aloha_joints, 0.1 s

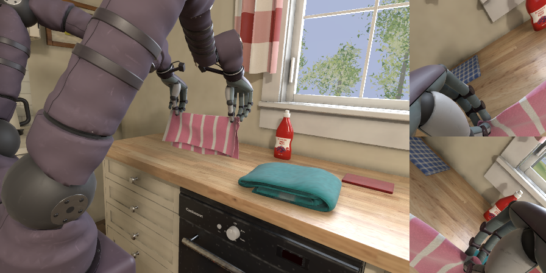R joints -2 17 21 102 -49 35 36, 646 -111 216, 6 2 -100, 98 21 6, 0, tips 15 31 140, 22 44 141, 3 42 140, -13 42 136, -28 45 121. L joints -31 14 -5 111 -62 45 74, 602 110 217, 6 1 -100, -98 -21 -6, 0, tips 14 -33 140, 21 -46 142, 4 -45 141, -13 -43 136, -28 -45 121. Torso joints 506. Camera -65 -566 326, 76 62 -21, 64 -77 4
[-0.548, 0.238, -0.081, 1.942, -1.074, 0.787, 1.287, 0.00, 0.014, -0.033, 0.140, 0.021, -0.046, 0.142, 0.004, -0.045, 0.141, -0.013, -0.043, 0.136, -0.028, -0.045, 0.121, -0.037, 0.299, 0.364, 1.787, -0.852, 0.614, 0.621, 0.00, 0.015, 0.031, 0.140, 0.022, 0.044, 0.141, 0.003, 0.042, 0.140, -0.013, 0.042, 0.136, -0.028, 0.045, 0.121, 0.506]

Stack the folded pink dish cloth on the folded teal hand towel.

[-0.638, 0.281, -0.034, 1.942, -1.108, 0.848, 1.406, 0.00, 0.016, -0.049, 0.135, 0.019, -0.034, 0.136, 0.004, -0.040, 0.138, -0.013, -0.043, 0.136, -0.028, -0.045, 0.121, 0.072, 0.178, 0.351, 1.859, -0.732, 0.556, 0.465, 0.00, 0.016, 0.047, 0.134, 0.020, 0.034, 0.136, 0.004, 0.038, 0.138, -0.013, 0.042, 0.136, -0.028, 0.045, 0.121, 0.506]
